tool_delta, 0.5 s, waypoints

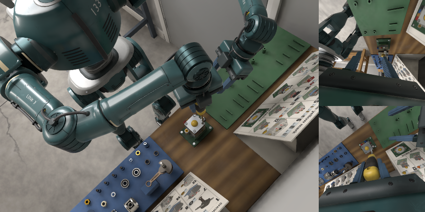R -22 652 292, 0 100 0, 92 0 40, 33. L 28 728 400, -55 81 -20, 35 0 -94, 60. Base. Camera 888, -18 89 41, 98 20 0

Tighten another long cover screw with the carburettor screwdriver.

R501498502500500604467 L500500500 B500500500
